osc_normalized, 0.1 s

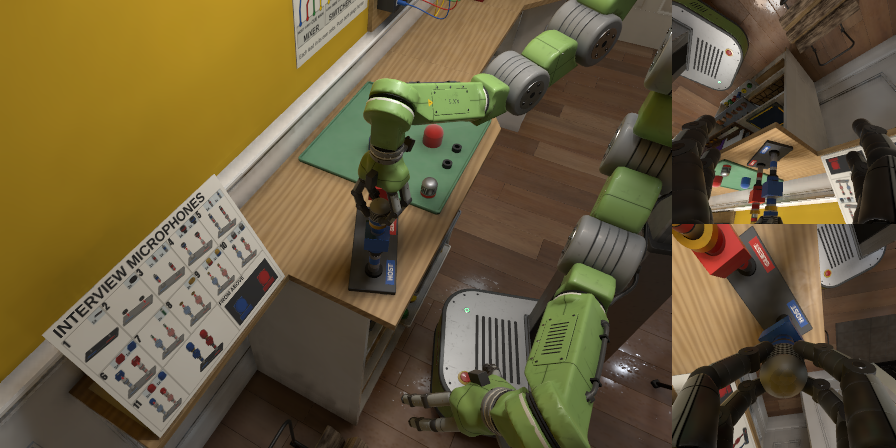R 473 170 227, 0 0 -100, -90 44 0, 17, tips 19 -17 146, 18 17 146, -18 17 145, -18 -18 145. L 304 503 180, 26 -43 -87, 85 52 0, 126, tips 18 74 147, 18 -74 147, -18 -74 147, -18 74 147. Base. Camera 435 830 946, 12 -64 -76, -98 -20 0

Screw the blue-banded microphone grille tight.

[0.001, -0.005, -0.001, 0.000, -0.001, -0.112, 0.96, 0.000, 0.000, 0.000, 0.000, 0.000, 0.000, 0.000, 0.000, 0.000, 0.000, 0.000, 0.000, 0.000, 0.000, 0.000, 0.000, 0.000, 0.000, -1.00, 0.000, 0.000, 0.000, 0.000, 0.000, 0.000, 0.000, 0.000, 0.000, 0.000, 0.000, 0.000, 0.000, 0.000, 0.000]
